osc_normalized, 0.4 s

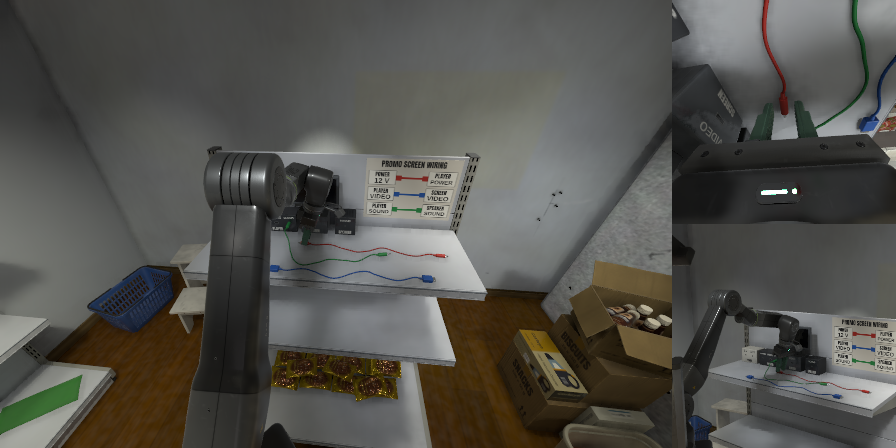R 492 -458 26, 20 16 -97, -63 78 0, 28. Base. Camera -102 -63 524, 63 -57 -53, -67 -74 0

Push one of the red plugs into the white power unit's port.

[-0.001, 0.001, -0.076, 0.000, 0.000, 0.000, 0.50, 0.000, 0.000, 0.000]
